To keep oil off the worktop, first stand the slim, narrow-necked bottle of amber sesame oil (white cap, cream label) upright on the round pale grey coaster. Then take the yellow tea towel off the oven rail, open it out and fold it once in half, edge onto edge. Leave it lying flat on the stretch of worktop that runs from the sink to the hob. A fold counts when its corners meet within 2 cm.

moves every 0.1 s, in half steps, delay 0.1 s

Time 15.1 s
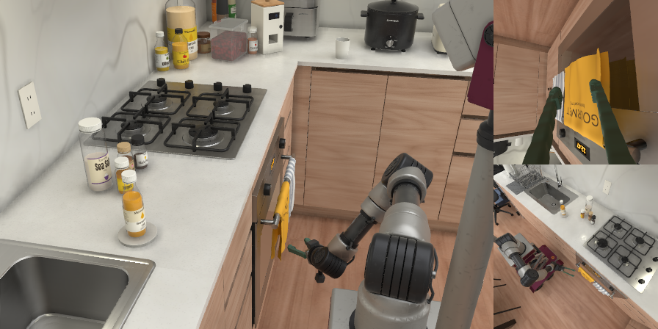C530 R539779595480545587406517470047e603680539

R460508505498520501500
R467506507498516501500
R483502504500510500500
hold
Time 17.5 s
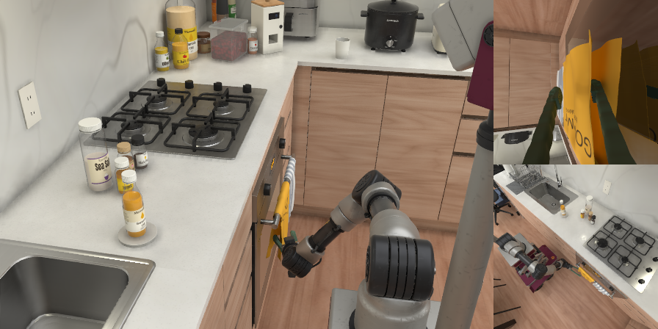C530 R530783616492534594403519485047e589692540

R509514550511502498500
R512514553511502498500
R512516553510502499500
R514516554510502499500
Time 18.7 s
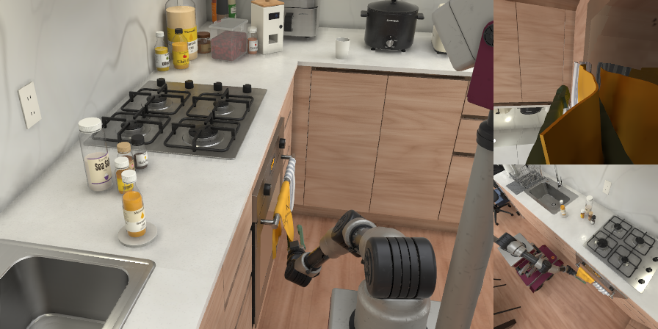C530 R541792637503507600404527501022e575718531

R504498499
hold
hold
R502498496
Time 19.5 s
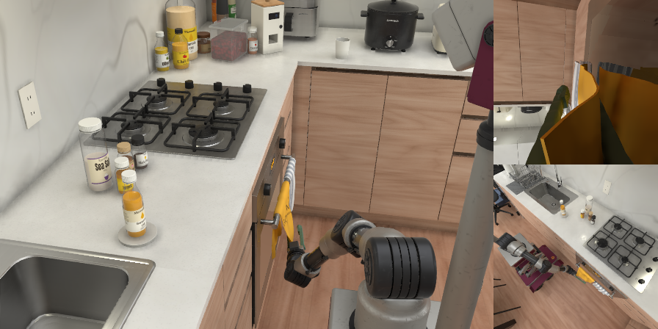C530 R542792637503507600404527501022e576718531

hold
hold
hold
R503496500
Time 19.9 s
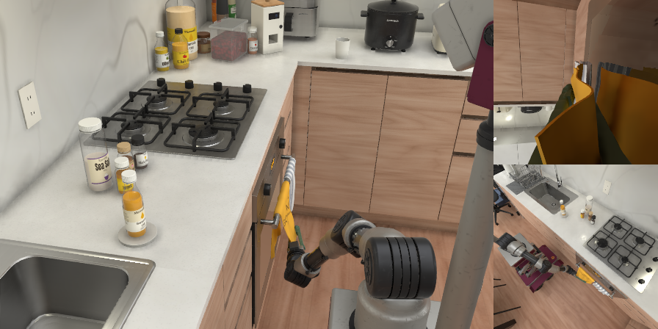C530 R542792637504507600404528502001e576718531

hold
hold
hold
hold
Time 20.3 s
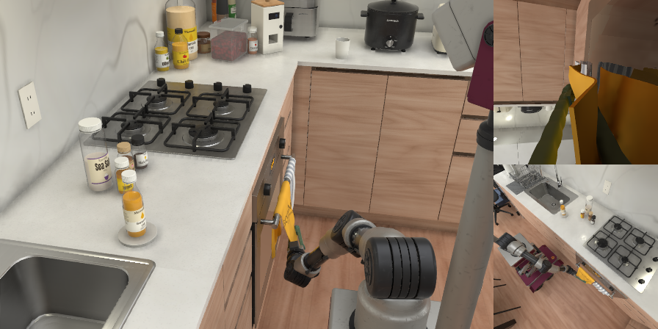C530 R542791637504507600404527501001e576718531

hold
R520476496493502501500
R533454493484504500500
R542426493480506501500
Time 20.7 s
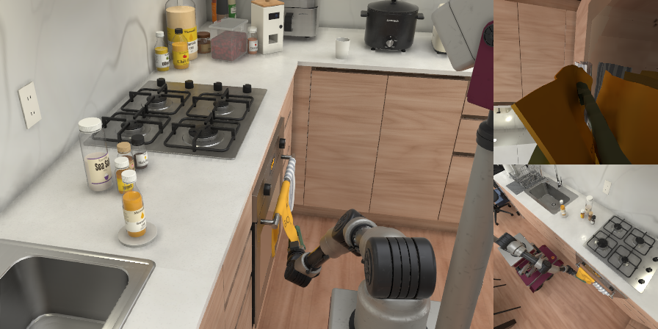C530 R545787636505512599404527502001e582709535

R542412493479508503500
R533398498484506503500
R521392500490504503500
R510390502494504500500
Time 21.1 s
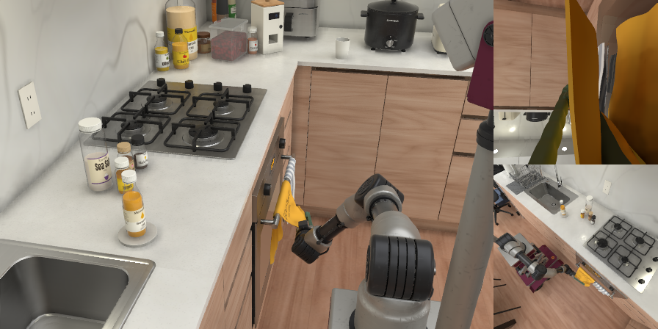C530 R552769635508523597404526502002e596684540

R504390505497504500500
R500388506500502503500
R499388508505502503500
R491388511511502504500
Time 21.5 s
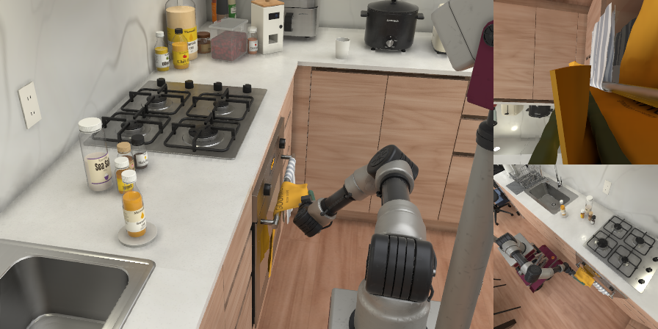C530 R552743636511524596403525505001e600665541

R488390513517502504500
R486388515521502506500
R483390514521502506500
R481390511521500506500
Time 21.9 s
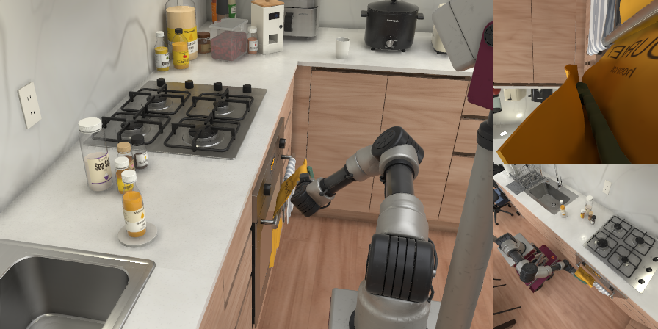C530 R550722638512514598403522509001e600654539

R480390507518498506500
R481392506515496505500
R484392506512496505500
R480390499510492505500
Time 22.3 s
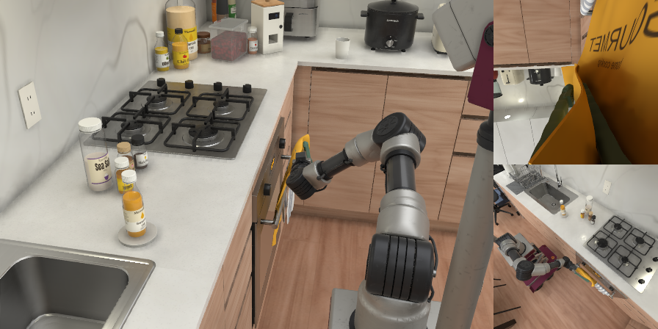C530 R544698640509502600402517509001e600642537

R480390496507492505500
R479394494504490505500
R479392494503490503500
R479392491503488503500
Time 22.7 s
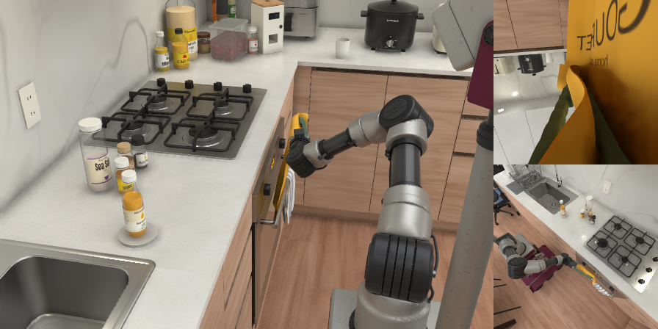C530 R539675639503498600401513503001e602627531

R479392491501488504500
R479392491502488506500
R477390491504488505500
R473396487503484503500
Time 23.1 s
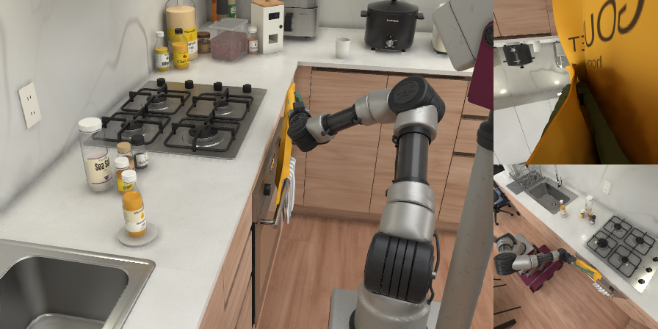C530 R534651637494496600401511495001e603613522

R469398485503482503500
R466396479501478504500
R459398477503472503500
R454400474501468502500
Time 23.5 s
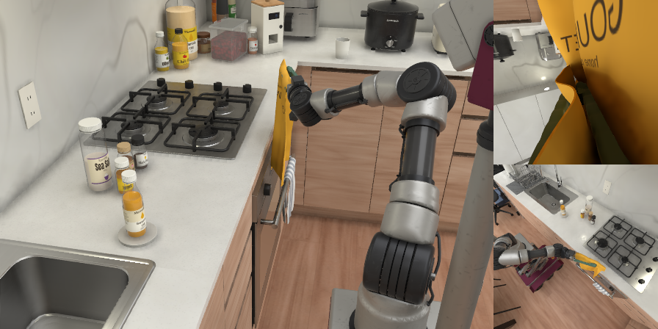C530 R526629633480494598402509481001e605603512

R454404471501468502500
R450406469501466502500
R449410468503464500500
R444418466503464500500
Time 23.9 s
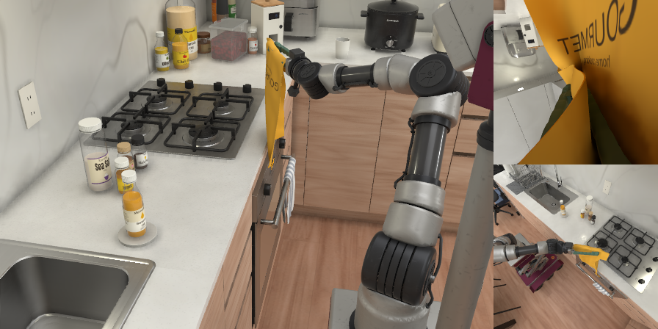C530 R514609627457494590410508458001e609598506

R438428461501464502500
R436442460501462502500
R434456460501462502500
R428472459501462502500
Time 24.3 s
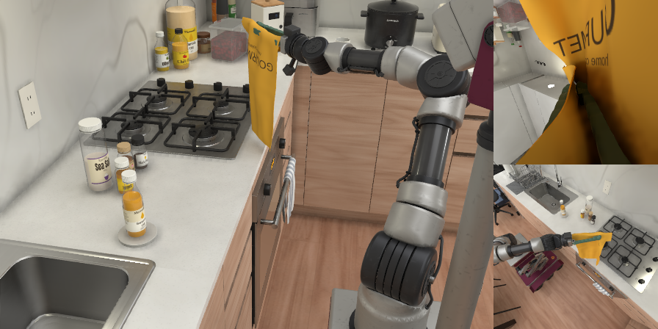C530 R498593618432493573426509433001e611601508

R424480455501460502500
R423488453501462502500
R424494455501464502500
R420500453501462502500
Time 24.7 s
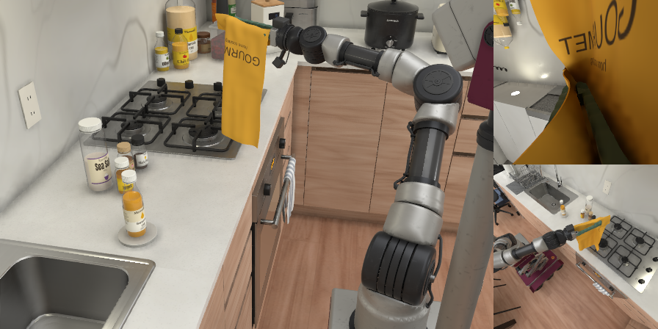C530 R482590609416493554446509417002e608611518

R423506447501462502500
R426518445500466500500
R429524439500468500500
R446526449500476500500
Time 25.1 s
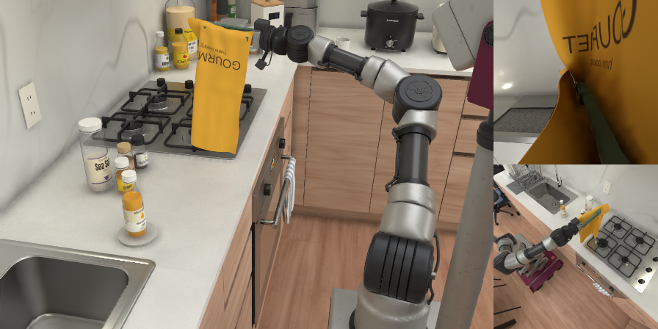C530 R465593598405493530470509405001e599620527

R467522465498486501500
R487510479498492501500
R499504493500496500500
hold
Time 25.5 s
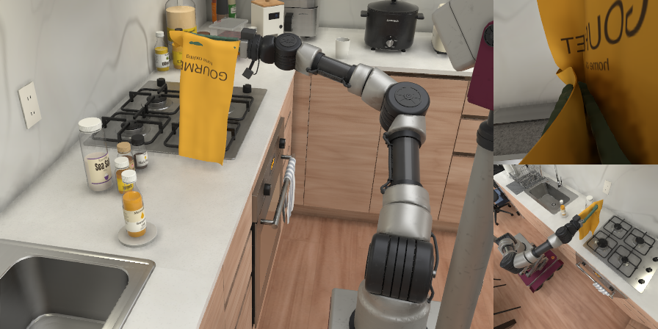C530 R458597591402493520480509402001e597624530

hold
R497500497499500496500
R494500500497500490500
R490496495499496490500
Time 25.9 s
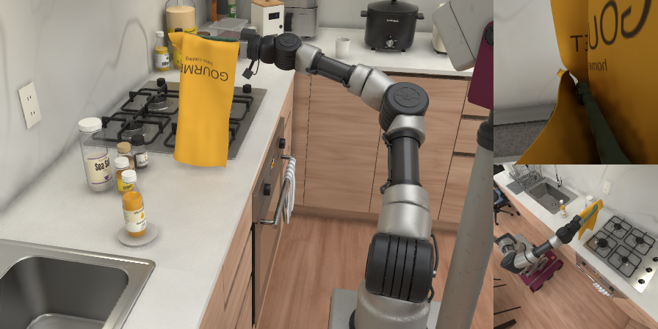C530 R457597591402495520480509402001e595621529

R494500500499498490500
R493502498497498490500
R493502498497500490500
R496500498499500493500
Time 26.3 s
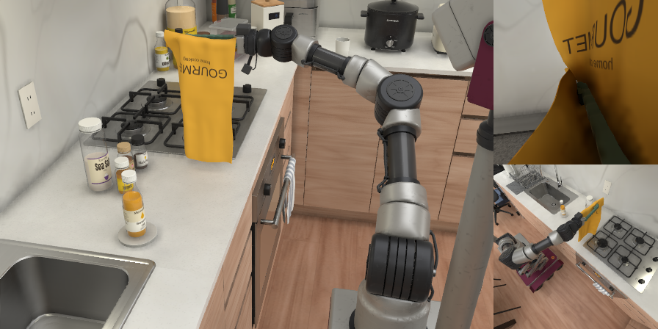C530 R455597591402503518482509402002e591616526

hold
hold
hold
hold
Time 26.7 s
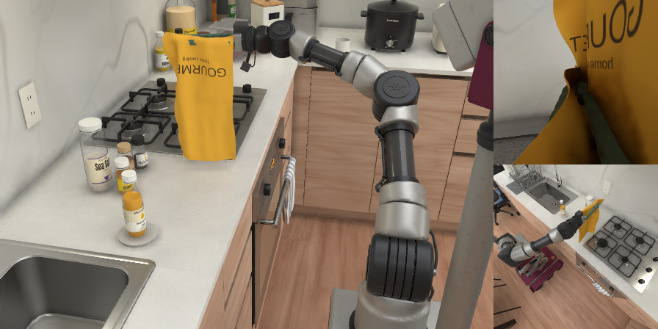C530 R454597591402505518483509402002e590615526

hold
hold
R504500499
hold
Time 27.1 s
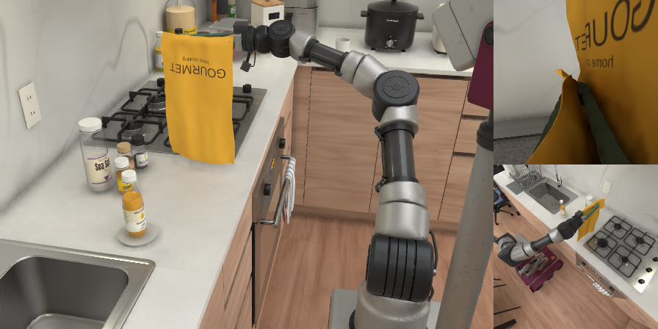C530 R454598591402506518483509402001e590615526

hold
hold
hold
hold
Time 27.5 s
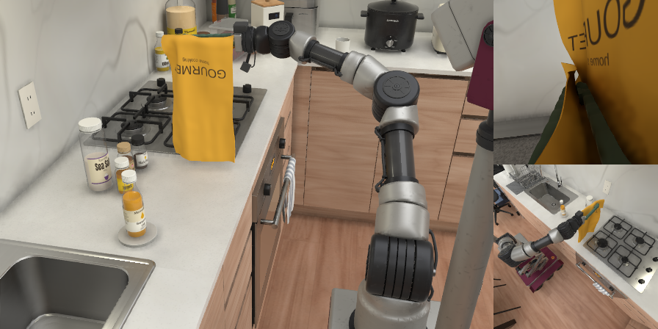C530 R454597591402505518482509402001e590615526

hold
hold
hold
hold
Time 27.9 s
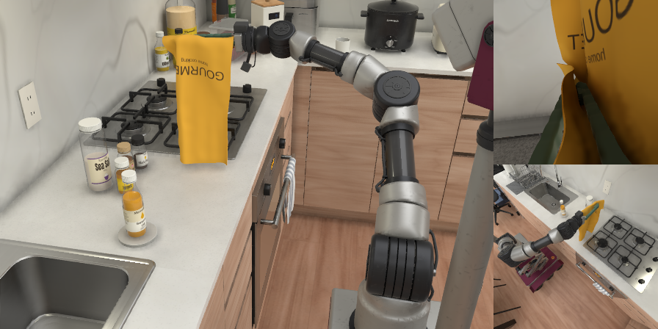C530 R454597591402505518483509402001e590615526

hold
hold
hold
hold
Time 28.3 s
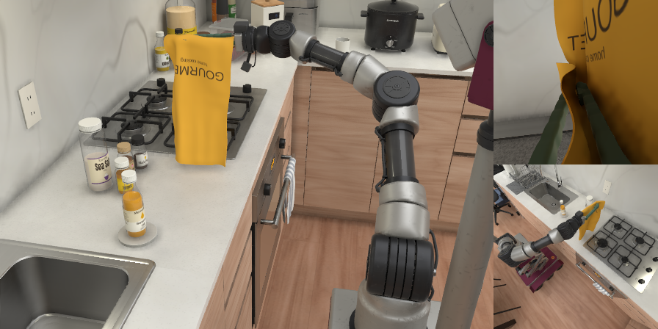C530 R454598591402505518483509402001e590615526

hold
hold
hold
hold
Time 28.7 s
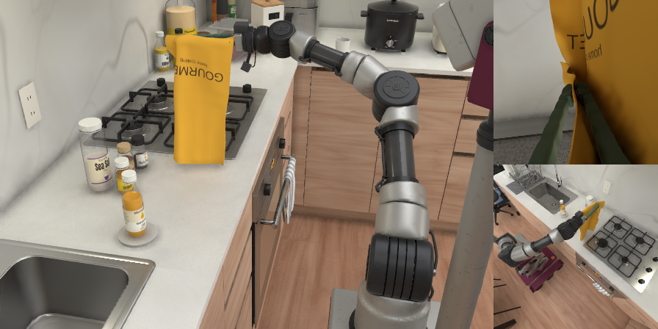C530 R454598591402505518482509402001e590615526

hold
hold
hold
hold
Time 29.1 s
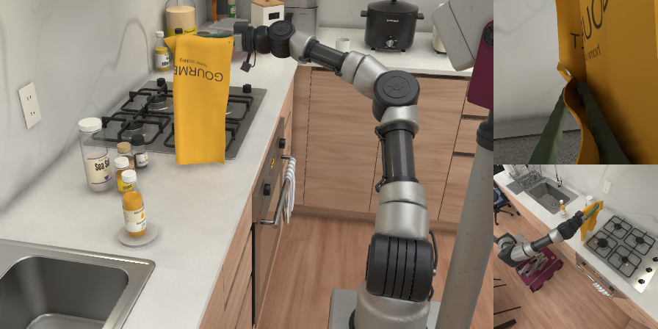C530 R454597591402506518483509402001e590615526

hold
hold
hold
hold
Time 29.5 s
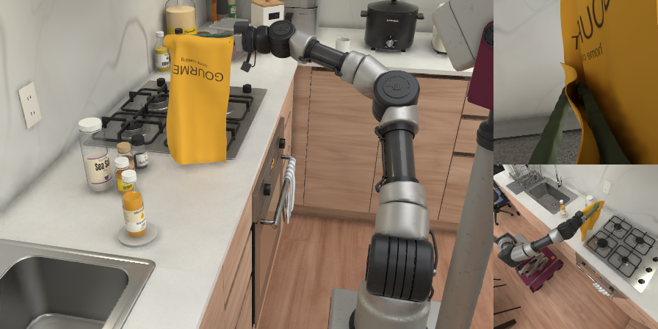C530 R454598591402505518482509402001e590615526

hold
hold
hold
hold
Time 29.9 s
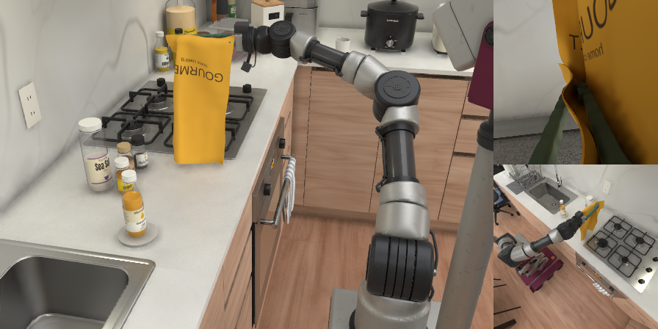C530 R454598591402505518483509402001e590615526

R502514477
R498532457
R491542444
R489548435
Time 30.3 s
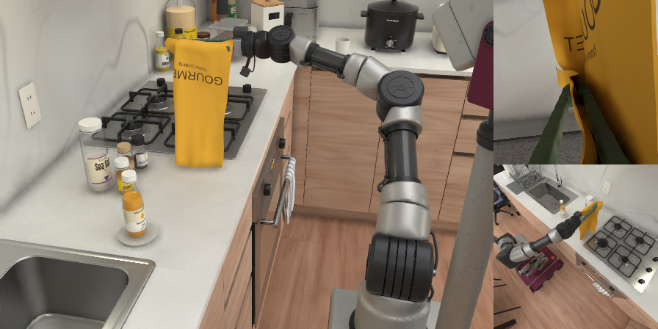C530 R453603584402505518482509402001e595615525

R488552431
R491552431500498500500
R491552434
R486554435500498500500
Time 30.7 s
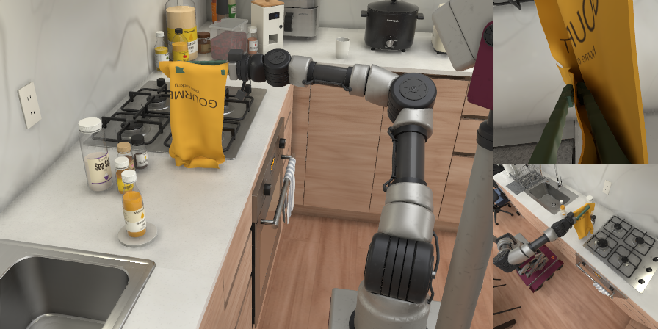C530 R450614571402505518482509402001e601617525

R491554434501498502500
R491554434503498500500
R489556435503498500500
R488558434503496500500e463522521
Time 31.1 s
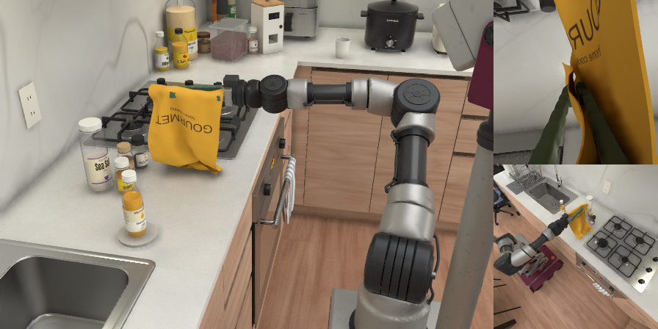C530 R446628555402504517483511402001e602622528

R489558435503496500500
R491556437506498500500
R491554437506498500500
R490552440504498499500
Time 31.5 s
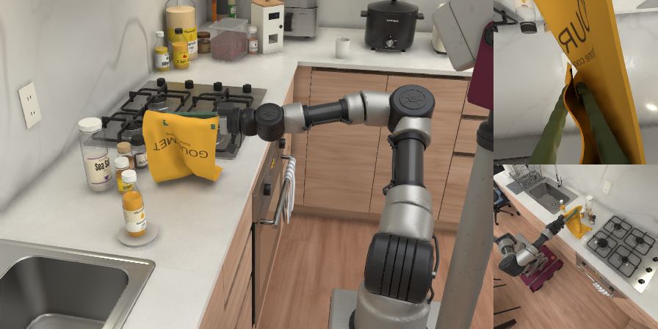C530 R444639543401503516484514402002e600627531

R490552443506496500500
R490550443507498499500
R490552443507498499500
R492550441507498499500e433520518
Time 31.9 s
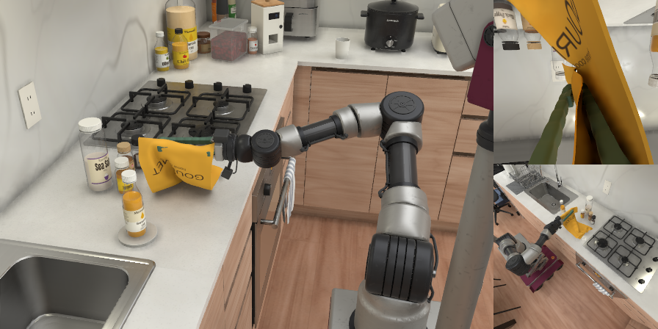C530 R441650530401503514486519403001e594632534

R491550444506498500500e431524517
R490548445507498499500e428526517
R494540453507498499500e430526513
R496530464504498499500e440520510
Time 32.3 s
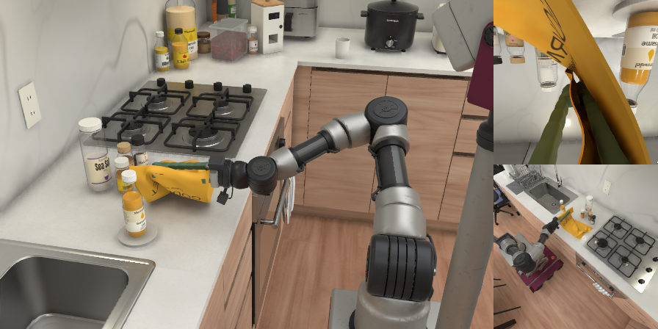C530 R438662518401502513488524404001e586637537

R499516480e453514506
R502504493e464508504
Re470504502
hold
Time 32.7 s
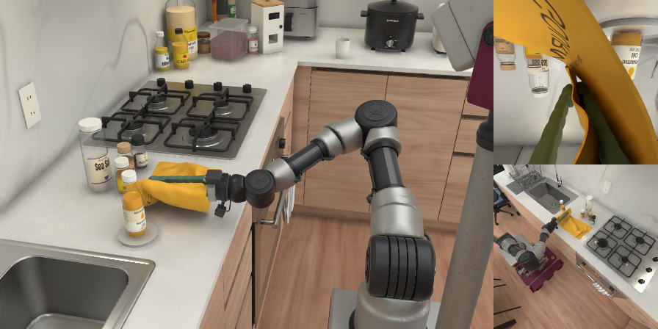C530 R438665514401502512489525404001e584638538

hold
R501496502501500502500
hold
R503498500
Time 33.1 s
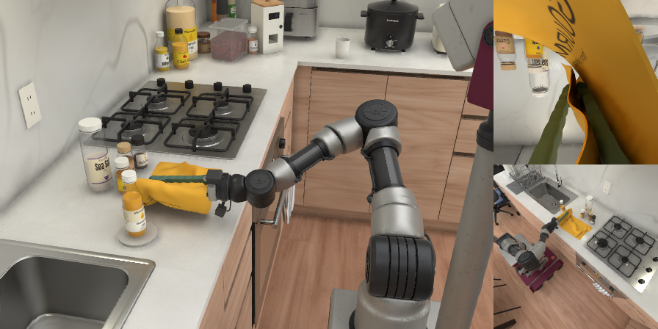C530 R438665514401502512489526404001e584638538

hold
hold
hold
hold
